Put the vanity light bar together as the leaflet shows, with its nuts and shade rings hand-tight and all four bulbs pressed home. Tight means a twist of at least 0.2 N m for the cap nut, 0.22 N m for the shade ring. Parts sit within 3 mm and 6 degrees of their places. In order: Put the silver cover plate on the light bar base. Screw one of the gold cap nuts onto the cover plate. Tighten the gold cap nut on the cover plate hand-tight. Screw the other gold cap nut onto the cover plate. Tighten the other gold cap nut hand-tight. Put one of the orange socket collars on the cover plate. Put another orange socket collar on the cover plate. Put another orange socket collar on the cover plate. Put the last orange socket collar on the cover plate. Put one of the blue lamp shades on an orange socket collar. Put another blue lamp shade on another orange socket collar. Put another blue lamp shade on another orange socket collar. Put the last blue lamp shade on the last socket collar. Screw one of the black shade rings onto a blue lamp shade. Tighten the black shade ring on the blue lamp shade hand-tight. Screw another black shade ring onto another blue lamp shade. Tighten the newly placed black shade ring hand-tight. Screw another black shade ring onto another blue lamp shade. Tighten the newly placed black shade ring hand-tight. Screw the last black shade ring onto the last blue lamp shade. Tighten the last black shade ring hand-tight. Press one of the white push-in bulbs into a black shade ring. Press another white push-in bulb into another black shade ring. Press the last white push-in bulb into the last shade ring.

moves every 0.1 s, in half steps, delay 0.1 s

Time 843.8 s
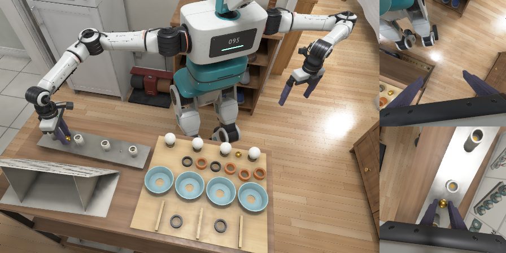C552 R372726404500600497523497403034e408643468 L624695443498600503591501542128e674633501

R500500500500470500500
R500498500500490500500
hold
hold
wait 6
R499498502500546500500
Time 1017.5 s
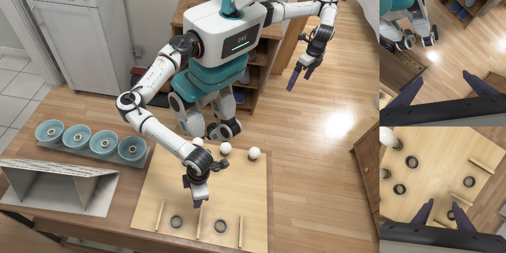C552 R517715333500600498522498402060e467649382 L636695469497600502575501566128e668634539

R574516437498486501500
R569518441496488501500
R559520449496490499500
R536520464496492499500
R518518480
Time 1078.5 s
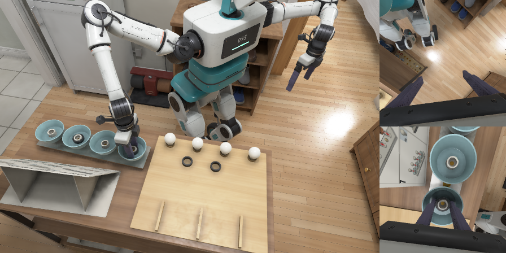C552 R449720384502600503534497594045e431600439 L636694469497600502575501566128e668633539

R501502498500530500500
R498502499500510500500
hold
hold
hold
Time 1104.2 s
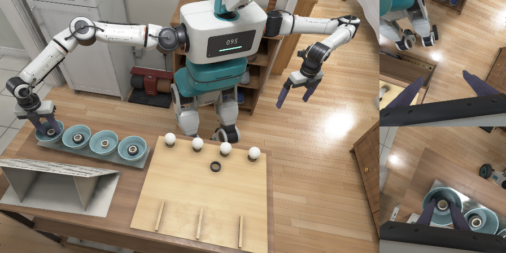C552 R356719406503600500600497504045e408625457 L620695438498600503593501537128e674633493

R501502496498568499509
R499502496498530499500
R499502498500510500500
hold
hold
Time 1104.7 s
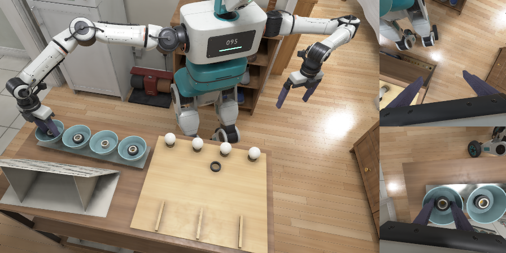C552 R356720406502600498592497462054e408625457 L620695438498600503593501537128e674633493

hold
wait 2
R500500500500454500500
R500500500500410500500
R502500501500396500500
R502500501500394500500
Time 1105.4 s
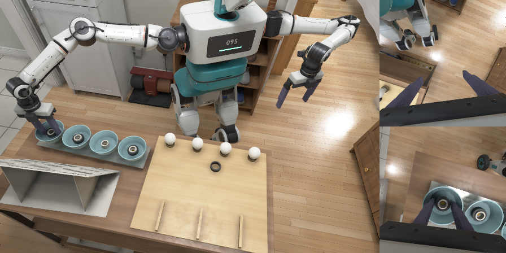C552 R357719405503600500599497515054e408625457 L620695438498600503593501537128e674633493

R500500500500394500500e497510505
R500500500500394500500
R500500500500394500500
R500500500500394500500
R498500499500394500500
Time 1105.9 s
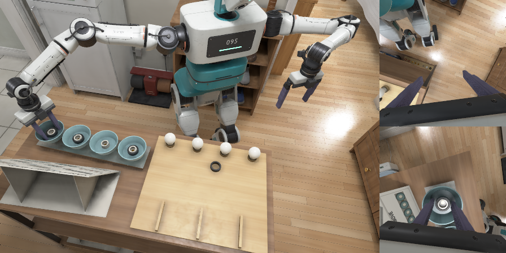C552 R358719404502600502548497588054e407627459 L620695438498600503593501537128e674633493

R500502500500394500500e499510510
R500500500500396500500
R498500499498396499500
R500500500500394500500
R500500500500394500500
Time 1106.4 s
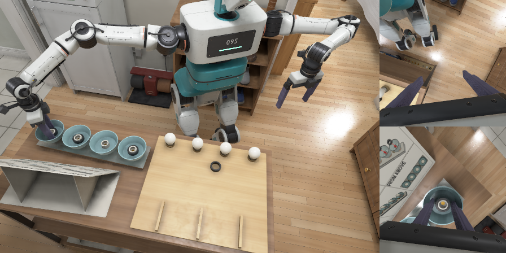C552 R360720404499600503442497581054e407629460 L620695438498600503593501537128e674633493

R500500500500394500500
R500500500500394500500e497510503
R500500500500394500500
R500500500500394500500
R500500500500396500500
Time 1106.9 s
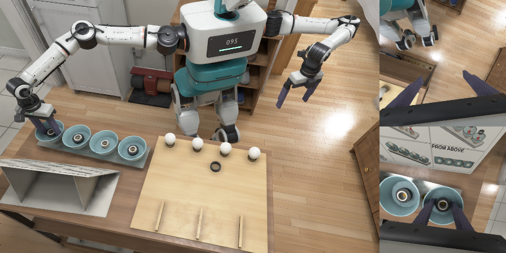C552 R361720407497600501400497492054e407630461 L620695438498600503593501537128e674633493

R500498500500396500500
R500498500500394500500e497510503
R500500500501394498500
R500502500501394498500
R501500498500394500500
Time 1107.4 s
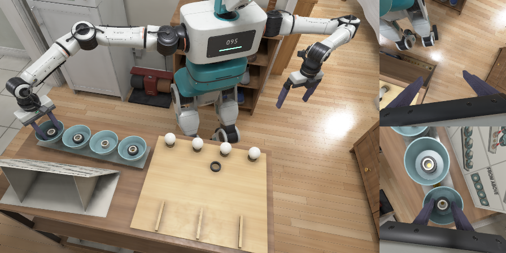C552 R359719408498600498454498411054e406632461 L620695438498600503593501537128e674633493

R501500498500394500500
R500500500500394500500
R500502500500394500500e498510501
R499500502500402500460
R500500500500434500460
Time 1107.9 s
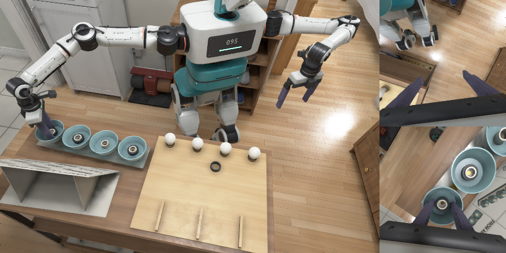C552 R357719407501600497542497409054e406633461 L620694438498600503593501537128e674633493

R499500502500470500460
R500500500500490500500
hold
R501500498500500500490
R501500498500500500490
R501500498500500500490
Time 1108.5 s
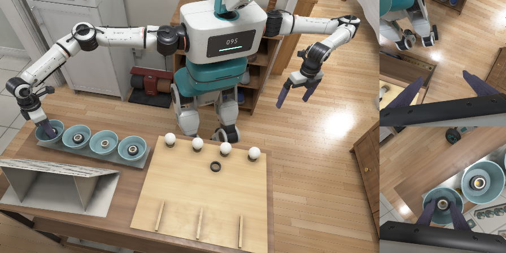C552 R357719407501600497561497421045e406633462 L620695438498600503593501537128e674633493

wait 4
R501500498500544500500
R501500498500590500500
R501500498500606500500
R501500496500606500500e501500498
R503500497500606500500
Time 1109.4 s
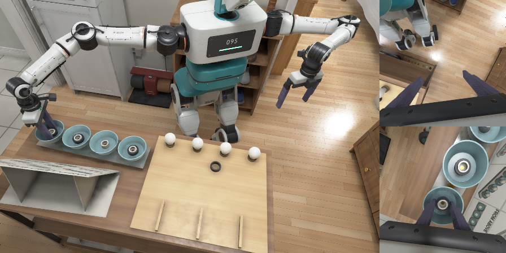C552 R358720408499600497491497400045e406632461 L620695438498600503593501537128e674633493

R503500497500606500500
R501500496500606500500
R501500496500606500500
R501500496500606500500e499502496
R501500496500606500500
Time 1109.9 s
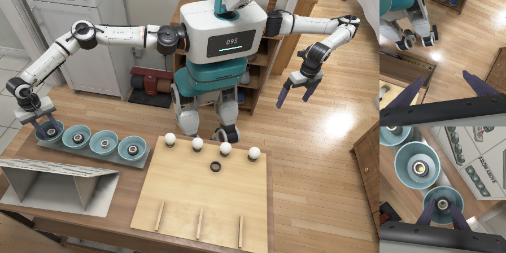C552 R360720408497600500410497455045e406631461 L620695438498600503593501537128e674633493

R501500496500606500500
R501500496500606500500
R501500496498606499500
R501500496498604499500e499502502
R501500496500604500500
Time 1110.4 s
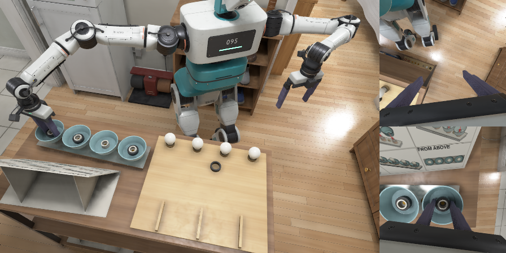C552 R361720405498600503415497552045e407630460 L620695438498600503593501537128e674633493

R501500496500606500500
R501500496500606500500
R501500496499606502500
R501500498499606502500
R501500498500606500500
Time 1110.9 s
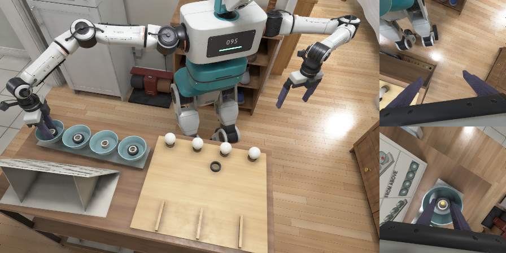C552 R359720404501600503500497600045e407628459 L620695438498600503593501537128e674633493

R501500498500606500500e499500496
R501500498500606500500
R501500498500606500500
R501500498500606500500
R501500498500606500500
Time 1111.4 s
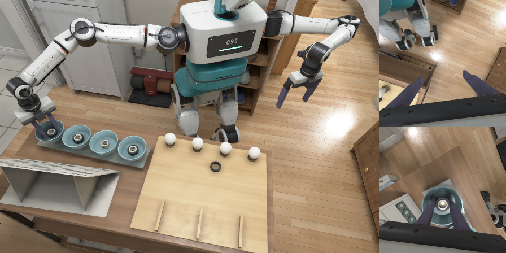C552 R357720404503600501585497552045e407626458 L620695438498600503593501537128e674633493

R501500498500606500500
R501500498500606500500e501498498
R502500499500600500514
R502500499500566500509
R502500499500530500500
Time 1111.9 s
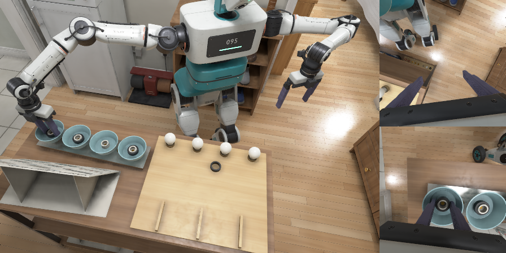C552 R357720406503600498594497467052e408625457 L620695438498600503593501537128e674633493

R500500500500510500500
hold
hold
hold
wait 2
R500500500500456500500
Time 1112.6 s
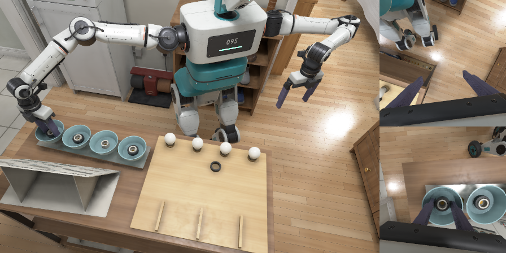C552 R357720406502600498593497462054e408625457 L620695438498600503593501537128e674633493

R500500500500410500500
R500500500500396500500
R500500500500394500500e498510508
R500498500500394500500
R500500500500394500500
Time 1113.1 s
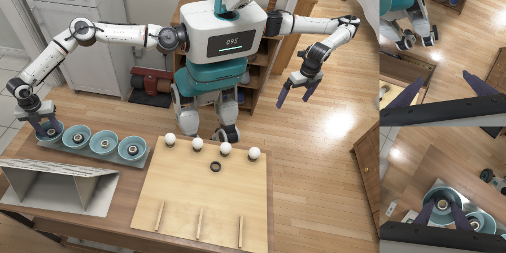C552 R357720404503600500589497545054e407627458 L620695438498600503593501537128e674633493

R498500499500394500500
R500500500500394500500
R500500500500394500500e498508506
R500500500500394500500
R500500500500394500500
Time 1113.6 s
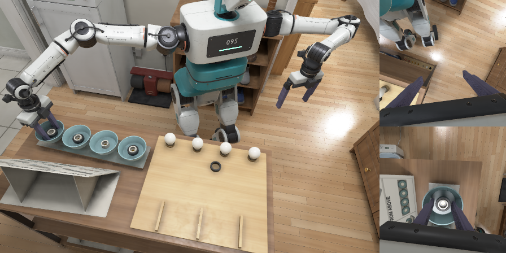C552 R359720404502600503519497598054e407628459 L620695438498600503593501537128e674633493

R500500500498396499500
R500500500498396499500
R498500499500394500500e499510504
R498500499500394500500
R500500500500394500500
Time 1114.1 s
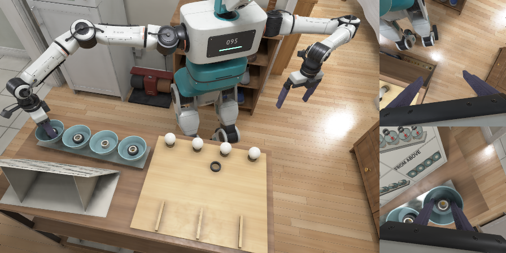C552 R360720405499600503426497568054e407630460 L620695438498600503593501537128e674633493

R499500502500394500500
R500500500500394500500
R501500498500394500500e498512506
R500500500500396500500
R500500500500396500500
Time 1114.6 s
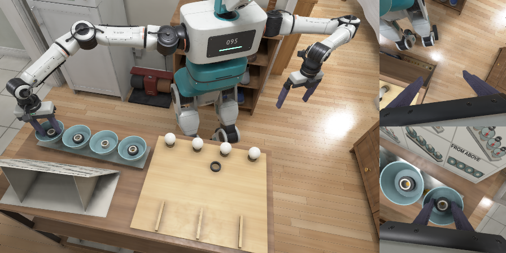C552 R360720407497600500407497463054e406632461 L620695438498600503593501537128e674633493

R500500500500394500500
R500500500500394500500
R500500500500394500500
R500500500501394498500
R500500500501394498500e500510500
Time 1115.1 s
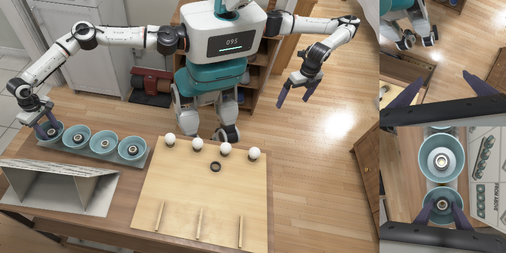C552 R358720408499600497483497402054e406632461 L620695438498600503593501537128e674633493

R502500501500394500500
R499500502499402502460
R499500502500434500460
R500500500500468500460
hold
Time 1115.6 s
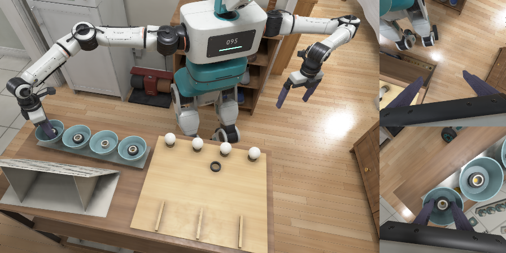C552 R357720407501600497559497420053e406633462 L620695438498600503593501537128e674633493

R501500498500498500460
R501500498500500500490
R501500498500500500490
R501500498500500500490
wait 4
R501500498500546500500
R501500498500592500500e501502502
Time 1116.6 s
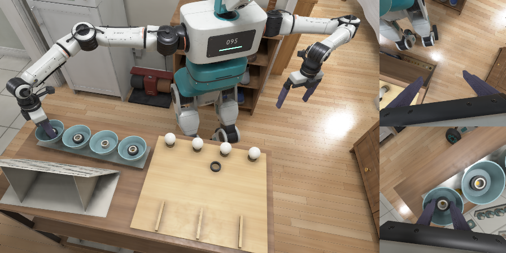C552 R357720407501600497558497418044e406633462 L620695438498600503593501537128e674633493

R501500498500604500500
R501500498500604500500
R501500498500606500500
R501500498500606500500
R501500498500606500500
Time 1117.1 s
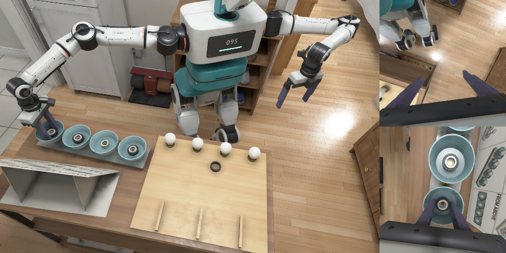C552 R359720408498600498462497408044e406632461 L620695438498600503593501537128e674633493

R501500498500606500500e500500500
R501500498500606500500
R501500498500606500500
R501500498500606500500
R501502498500606500500
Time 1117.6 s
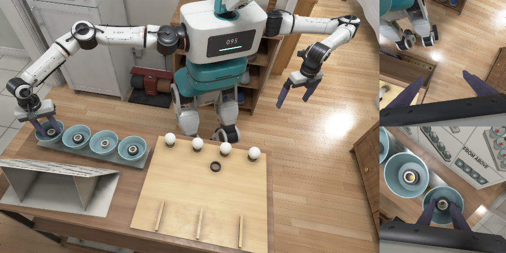C552 R360720407497600500403497474044e406631461 L620695438498600503593501537128e674633493

R501502498500606500500e501500498
R501500498500606500500
R501500498500606500500
R501500498500606500500
R501500498500606500500
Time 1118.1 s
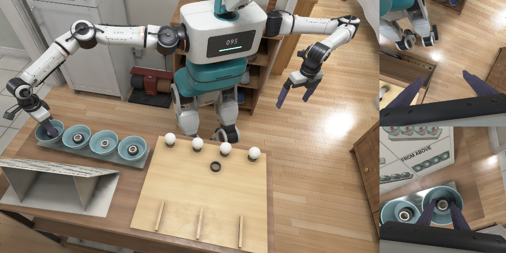C552 R360720405499600503435497576044e407629460 L620695438498600503593501537128e674633493

R501500498500606500500e501498498
R501500498500606500500
R501500498500606500500
R501500498500606500500
R499500498500606500500
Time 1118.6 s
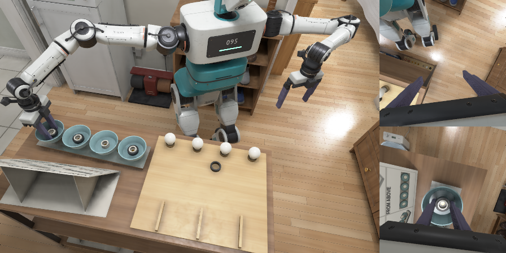C552 R358720404502600502531497595044e407627459 L620695438498600503593501537128e674633493

R501500498500606500500e500500500
R501500498500606500500
R501500498500604500500
R501500498500604500500
R501500498500606500500
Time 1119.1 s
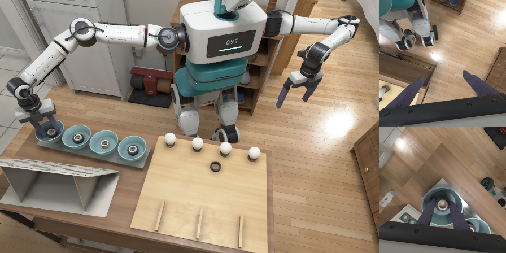C552 R357720405503600500597497524044e408626458 L620695438498600503593501537128e674633493

R501500498500600500514
R501500498500568500510
R501500498500532500500
hold
hold
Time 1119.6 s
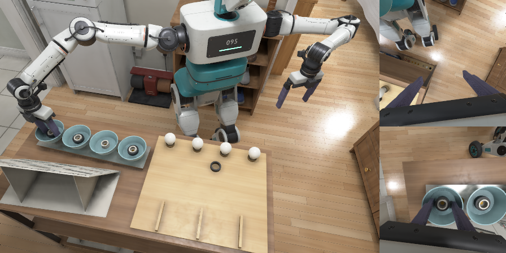C552 R357720406502600498593497463058e408625456 L620695438498600503593501537128e674633493

hold
hold
hold
R500498500500456500500e496510507
R500498500500410500500
R500500500500396500500
